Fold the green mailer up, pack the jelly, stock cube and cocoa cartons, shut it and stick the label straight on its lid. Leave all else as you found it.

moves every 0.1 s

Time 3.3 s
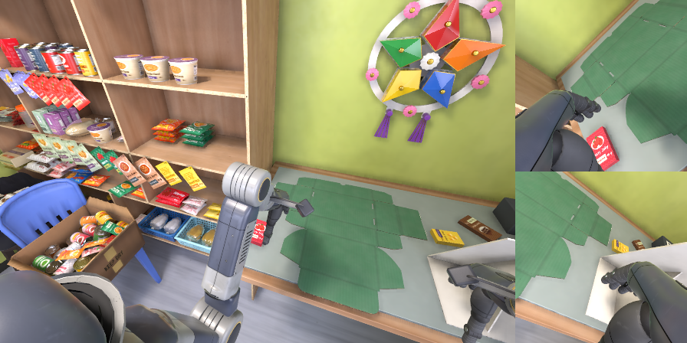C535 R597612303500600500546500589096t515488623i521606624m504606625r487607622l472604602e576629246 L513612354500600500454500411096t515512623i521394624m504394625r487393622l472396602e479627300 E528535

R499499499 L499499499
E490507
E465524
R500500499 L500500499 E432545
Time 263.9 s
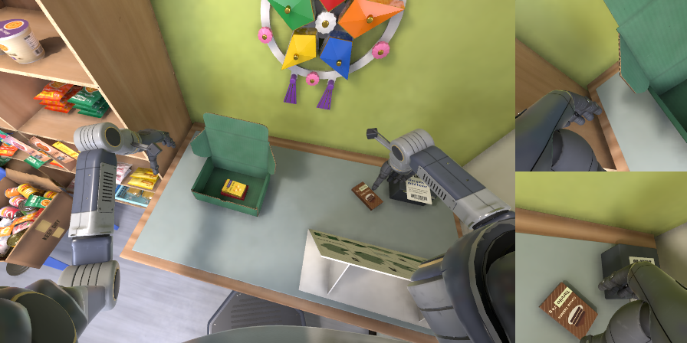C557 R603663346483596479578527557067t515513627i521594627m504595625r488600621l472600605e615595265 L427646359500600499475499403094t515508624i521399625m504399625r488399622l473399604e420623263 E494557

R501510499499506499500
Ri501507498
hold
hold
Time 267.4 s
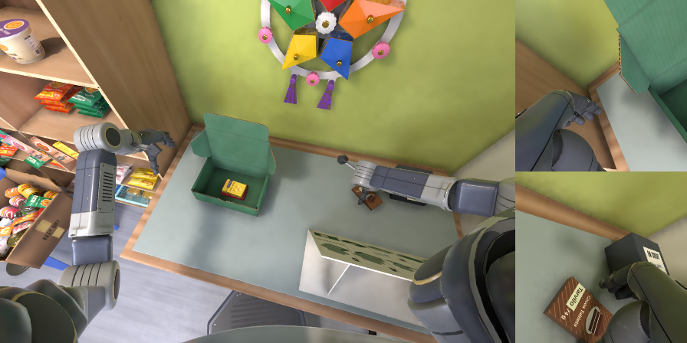C557 R603683345513598485582498558088t515495625i521597627m504599625r488600621l472599605e612585287 L427646359500600499475499403094t515508624i521399625m504399625r488399622l473399604e421623263 E494557

R500510498t500505500i500498499m500495500r500494500l500496502
R500504499502501501500t500503500i500496499m500495500r500494500l500494503
R500501499503501503500t500506499i500498498m500492500r500491500l500493503
R500500498503501504500t500510500i500497498m500488500r500488500l500491502
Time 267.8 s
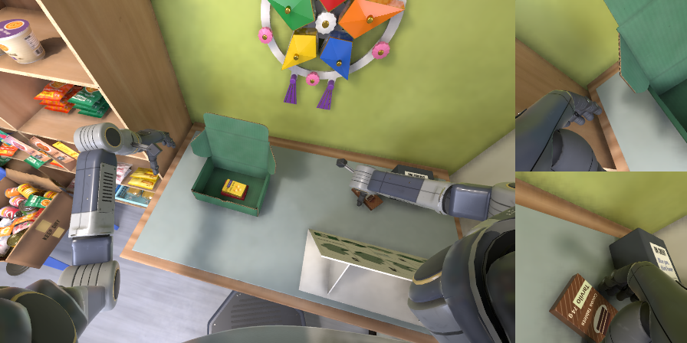C557 R603686345511599488582498557079t515499625i521593627m504592625r488592621l472593608e612587286 L427646359500600499475499403094t515508624i521399625m504399625r488399622l473399604e421623263 E494557

R501500498504502504500t500511500i500493499m500488500r500487500l500490501
R501500498504502503500t500512500i500489500m500488500r500488500l500487500
R500500498504502503500t501511500i500489500m500488500r500488500l500487500
R500500498503502503500t501510500i500489500m500495500r500495500l500494500
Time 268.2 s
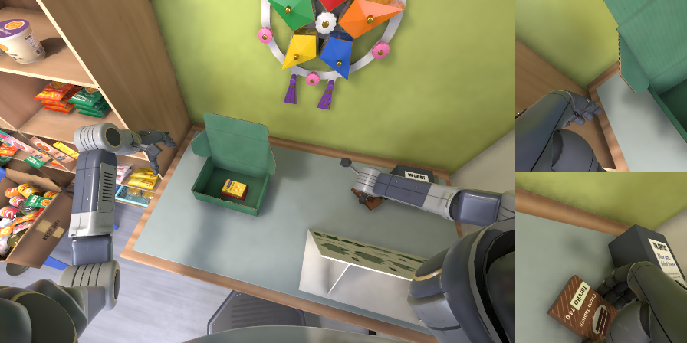C557 R603686345506600493584499555055t514510625i521583626m504578626r488576621l472577609e614587283 L427646359500600499475499403094t515508624i521399625m504399625r488399622l473399604e421623263 E494557

R500500499502501502500t501498500i500488500m500501500r500501500l500496500
Rt500503500i500501500m500497499r500499500l500501500
R499500499501500501500t500512499i500500499m500494499
Rt501522497i500496499m500493498r500498500l500501500
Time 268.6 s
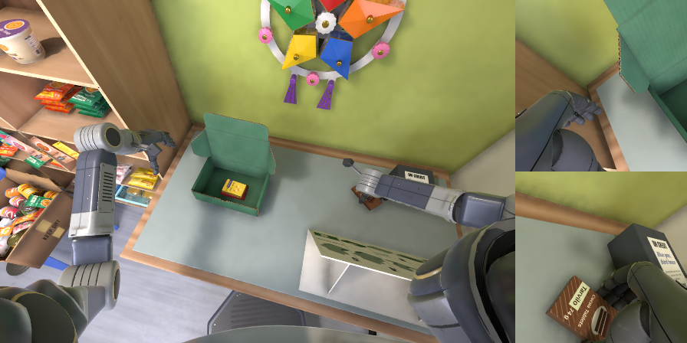C557 R603686345504600495584500554053t515510625i521579625m504576626r487576622l472575609e615587281 L427646359500600499475499403094t515508624i521399625m504399625r488399622l473399604e421623263 E494557

R500499499t501523497i500492499r500497499
R500492498501500500500t501524496i500489499m501490498l500498500
R500484498502501501500t500523496m501489498l500497500
R500476499e508485496
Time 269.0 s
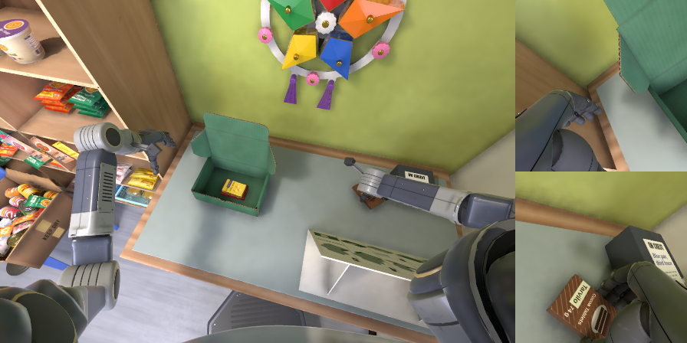C557 R603683345503600497584499554051t516512624i521578625m504577626r487576621l472574609e616586279 L427646359500600499475499403094t515508624i521399625m504399625r488399622l473399604e420623263 E494557

R500471499501500501500e509481498
R500473499e508483497
R500479499e505488498
R500488499
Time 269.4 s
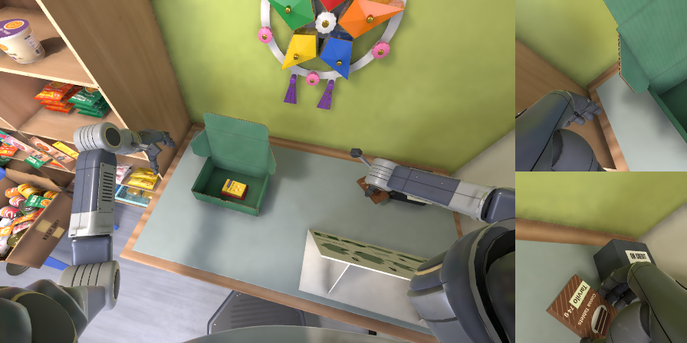C557 R603672345502600498584500554051t516512624i521578625m504577626r487576621l472572609e619578278 L427646359500600499475499403094t515508624i521399625m504399625r488399622l473399604e420623263 E494557

R499496499
Rt499523497
hold
R498499499
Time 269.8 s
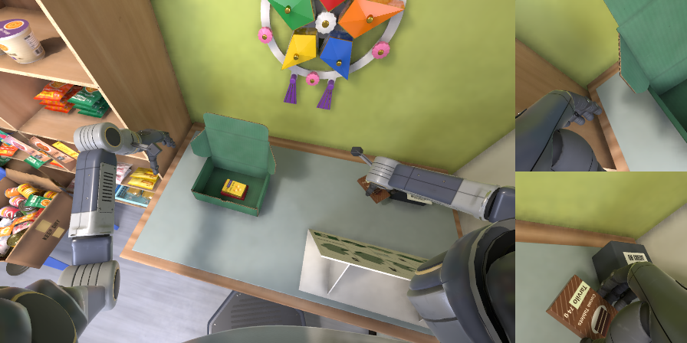C557 R603671345502600498584500554051t516511625i521578625m504576626r487576621l472572609e620578278 L427646359500600499475499403094t515508624i521399625m504399625r488399622l473399604e420623263 E494557

R492497497500498500500
R482494496500496500500
R470492494500494500500e497500507
R458491492501491501500t498524496e495500511
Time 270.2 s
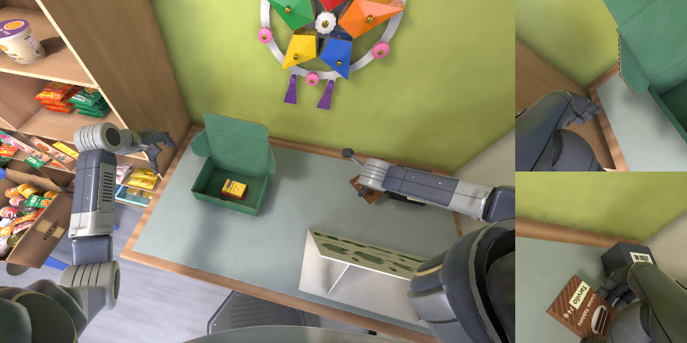C557 R595669343502600498581500558051t516511625i521578625m504576626r487576621l472572609e619578279 L427646359500600499475499403094t515508624i521399625m504399625r488399622l473399604e420623263 E494557

R453490490501490500500e493502514
R451490490500490500500e491505516
R450491490500490501500e488507518
R449491490500490501500e486508520
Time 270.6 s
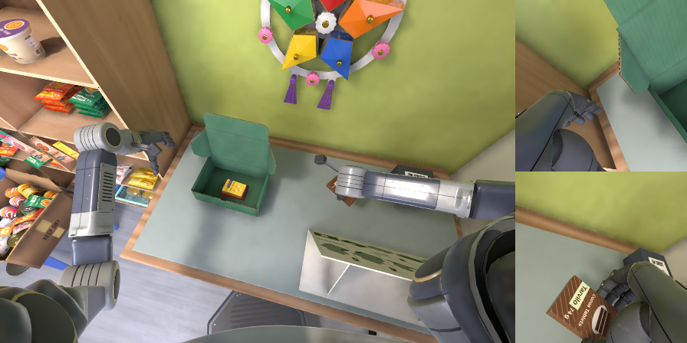C557 R571665339501600499570500571051t514511624i521578625m504577626r487576621l472572609e615580286 L427646359500600499475499403094t515508624i521399625m504399625r488399622l473399604e421623263 E494557

R449492490500489500500e482511522
R449493490500490500500e479512524
R449493490500490501500e477512524
R450494490500490501500e474512523
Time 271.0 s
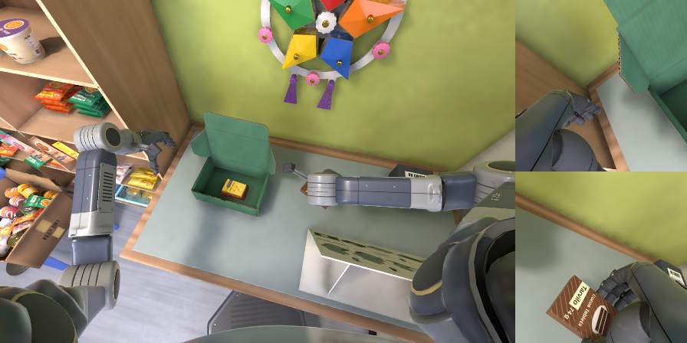C557 R549662335501600499558500582051t514511624i521578625m504577626r487576621l472572609e607584296 L427646359500600499475499403094t515508624i521399625m504399625r488399622l473399604e421623263 E494557

R450495490500490501500e471512523
R450495490501490500500e468514522
R450496490500489500500t501524496r501497500e465513521
R449497490500489501500e464511519
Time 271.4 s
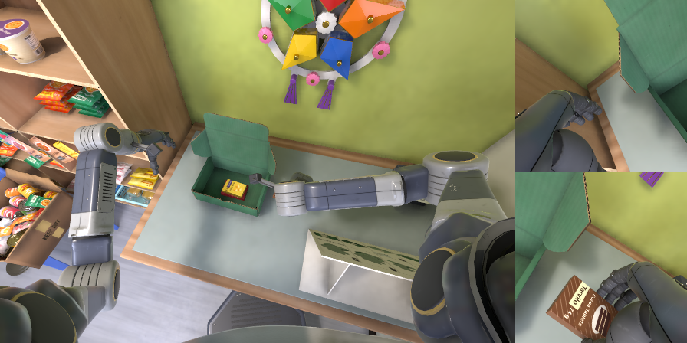C557 R527660331501600499544500590051t514512624i521578625m504577626r488576621l472572609e592591306 L427646359500600499475499403094t515508624i521399625m504399625r488399622l473399604e421623263 E494557

R451497491500490501500e463510517
R454498491500490501500e464509514
R462499492501491501500e470506510
R471499495501494501500e477504507
